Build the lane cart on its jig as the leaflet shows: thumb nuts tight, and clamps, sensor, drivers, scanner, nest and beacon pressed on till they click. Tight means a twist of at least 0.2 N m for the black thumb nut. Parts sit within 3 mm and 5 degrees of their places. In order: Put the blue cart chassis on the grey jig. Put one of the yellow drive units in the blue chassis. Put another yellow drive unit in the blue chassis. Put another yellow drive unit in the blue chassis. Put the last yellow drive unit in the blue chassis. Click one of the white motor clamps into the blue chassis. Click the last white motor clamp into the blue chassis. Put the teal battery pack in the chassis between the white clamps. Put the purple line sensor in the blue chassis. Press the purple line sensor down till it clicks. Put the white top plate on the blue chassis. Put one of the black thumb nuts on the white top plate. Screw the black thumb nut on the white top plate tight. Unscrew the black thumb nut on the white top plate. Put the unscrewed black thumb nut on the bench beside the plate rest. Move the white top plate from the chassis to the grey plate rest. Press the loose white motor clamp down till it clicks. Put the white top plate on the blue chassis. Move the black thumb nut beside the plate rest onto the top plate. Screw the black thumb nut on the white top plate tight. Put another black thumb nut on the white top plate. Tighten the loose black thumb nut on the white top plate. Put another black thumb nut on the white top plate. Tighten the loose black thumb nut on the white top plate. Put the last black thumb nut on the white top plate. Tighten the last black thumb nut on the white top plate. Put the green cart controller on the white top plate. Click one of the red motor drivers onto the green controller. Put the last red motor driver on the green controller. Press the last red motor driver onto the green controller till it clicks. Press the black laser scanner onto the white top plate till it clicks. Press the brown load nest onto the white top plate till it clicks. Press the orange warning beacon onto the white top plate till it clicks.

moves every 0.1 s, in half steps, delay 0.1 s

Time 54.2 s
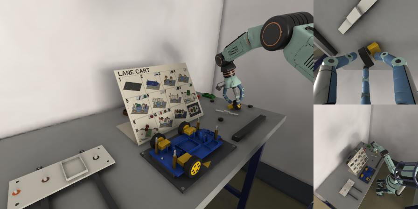C521 R614570464537592490518503598048t500467647i527516647m472516647e601486387

Rt500517500i489493500m512493500
Rm513493500
hold
Rt500507499i496497499m506497499
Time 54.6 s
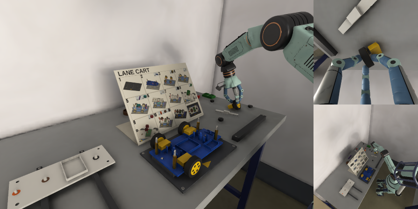C521 R615570464537592490518503598024t500482647i519511648m483509647e601487387

Rt500508498i494496498m508496498
Rt500509497i491494496m510496496
Ri489492495m510497496
Rt500506497i487490493m508499496
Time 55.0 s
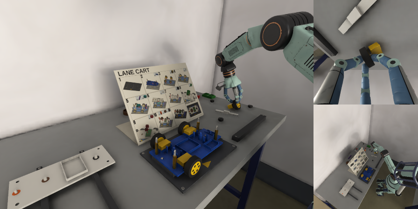C521 R615570464537592490518503598017t500486647i519512648m488505646e601486387

Rt500504497i484488491m506502497
hold
hold
hold
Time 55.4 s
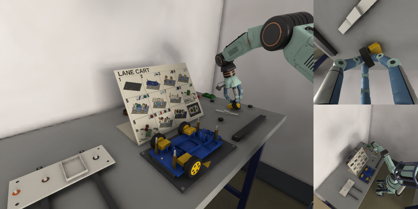C521 R615570464537592490518503598016t500486646i519511647m488505645e601487387

R496478492502500501500
R488460478503500502500
R469456449505502503500
R452462420507502507500
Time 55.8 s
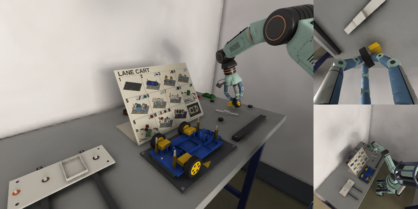C521 R613565460536593492519501598017t500486646i519511647m488505645e601482384

R444468403507504507500
R441474397507504507500
R438476397507504507500
R437476396506504509500
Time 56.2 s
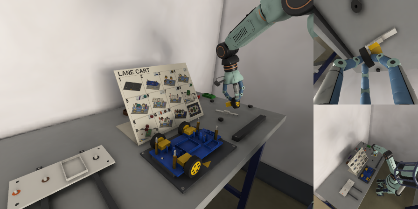C521 R600559439531595498521496598016t500486646i519511647m488505645e597465366

R438476395506504509500
R439476396506504509500
R438476395506504509500
R438476395506504509500
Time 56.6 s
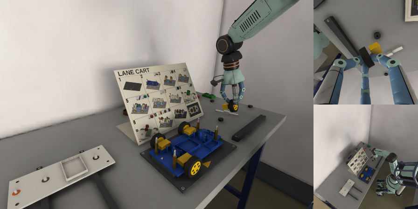C521 R586554416525597503523491597017t500486646i519511647m488505645e596453345

R438476397506504509500
R438476397506504509500
R437478399506504509500
R435476395506504509500
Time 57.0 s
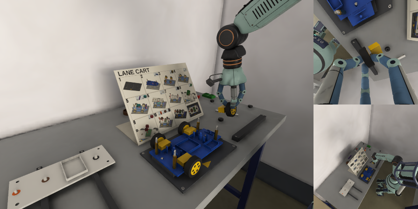C521 R573549393519598509527486595017t500486646i519511647m488505645e601447326

R436476393506504509500
R438478397506504509500
R443488408503502509500
R452504423503502509500
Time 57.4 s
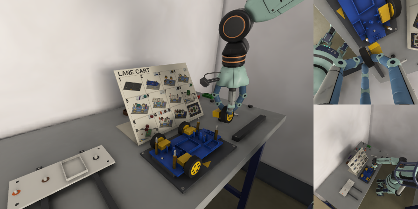C521 R560544371514598514530482594017t500486646i519511647m488505645e611444315

R469538449504504508500
R483568472503504507500
R490578489501502506500
R497570498
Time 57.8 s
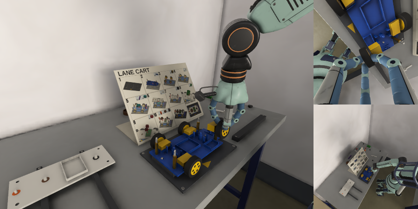C521 R554555361510598517533481592017t500486646i519511647m488505645e612444316

R500550500501500503500
R500528500
R500512500501500503500
hold
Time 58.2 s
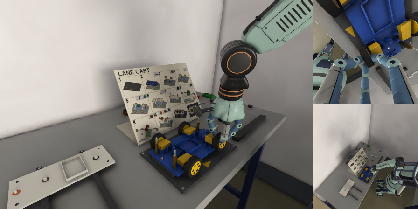C521 R554564361508598518533481592017t500486646i519511647m488505645e605445320

hold
hold
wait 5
R500502493509496501500
R500506488515494503500
